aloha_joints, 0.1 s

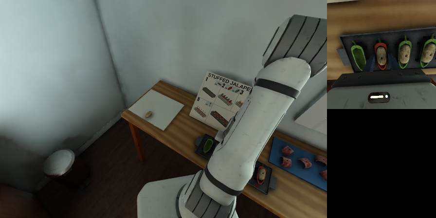R joints 44 29 143 2 8 -2, 286 -218 856, 0 0 -100, -69 -72 0, 39. Torso joints 539. Base. Head -9 48. Camera 1 137 1568, 65 -11 -75, -16 -99 0
[0.770, 0.506, 2.500, 0.031, 0.138, -0.040, 0.36, 0.539, 0.000, 0.000, 0.000, -0.160, 0.846]

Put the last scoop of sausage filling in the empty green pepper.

[0.762, 0.435, 2.504, 0.021, 0.204, -0.023, 0.36, 0.540, 0.000, 0.000, 0.000, -0.160, 0.846]
